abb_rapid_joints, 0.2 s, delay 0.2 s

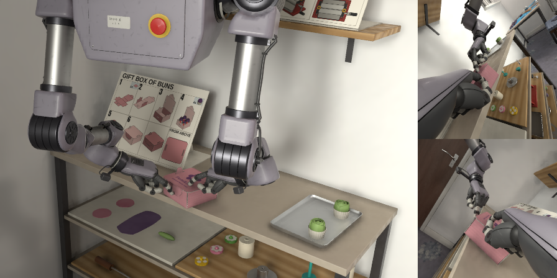R joints -18 -2 95 63 -66 -93, 291 -66 39, 14 40 -90, 31 85 43, 0, tips 32 78 94, 27 111 121, 5 40 64, -11 38 58, -27 36 55. L joints -24 -2 99 56 -59 -98, 269 104 20, 25 -22 -94, -31 90 -29, 0, tips 33 -78 95, 26 -109 122, 5 -40 63, -11 -38 58, -27 -36 55. Torso joints 680. Base. Camera -1046 -421 764, 90 24 -36, 28 -96 4
T_ROB_R: MoveAbsJ [-17.8,-1.9,94.7,63.2,-66.4,-92.7], vmax, fine, tool0;
T_ROB_R: g_MoveTo 0.0;
T_ROB_R: Set_thumb [32.3,77.9,94.4];
T_ROB_R: Set_index [26.6,111.1,121.0];
T_ROB_R: Set_middle [5.0,40.2,63.8];
T_ROB_R: Set_ring [-11.3,37.7,58.4];
T_ROB_R: Set_little [-26.9,36.5,54.6];
T_ROB_L: MoveAbsJ [-24.3,-1.7,99.3,56.1,-59.0,-97.8], vmax, fine, tool0;
T_ROB_L: g_MoveTo 0.0;
T_ROB_L: Set_thumb [32.7,-77.8,94.8];
T_ROB_L: Set_index [26.3,-108.6,122.0];
T_ROB_L: Set_middle [5.0,-40.3,63.5];
T_ROB_L: Set_ring [-11.3,-37.9,58.4];
T_ROB_L: Set_little [-26.8,-36.1,54.6];
Set_torso [680.0];
Set_base [0.0,0.0,0.0];

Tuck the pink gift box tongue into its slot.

T_ROB_R: MoveAbsJ [-17.8,-2.3,94.9,61.6,-66.5,-92.0], vmax, fine, tool0;
T_ROB_R: Set_thumb [32.3,77.7,94.5];
T_ROB_R: Set_index [25.5,98.9,124.2];
T_ROB_R: Set_middle [5.0,39.8,64.1];
T_ROB_R: Set_ring [-11.0,37.8,58.3];
T_ROB_R: Set_little [-26.6,36.6,54.6];
T_ROB_L: MoveAbsJ [-23.9,-2.4,99.2,55.1,-59.1,-97.4], vmax, fine, tool0;
T_ROB_L: Set_thumb [33.0,-78.2,95.7];
T_ROB_L: Set_index [26.2,-110.5,120.9];
T_ROB_L: Set_middle [5.0,-40.3,63.4];
T_ROB_L: Set_ring [-11.1,-38.0,58.3];
T_ROB_L: Set_little [-26.6,-36.3,55.0];
Set_base [0.1,0.0,0.0];
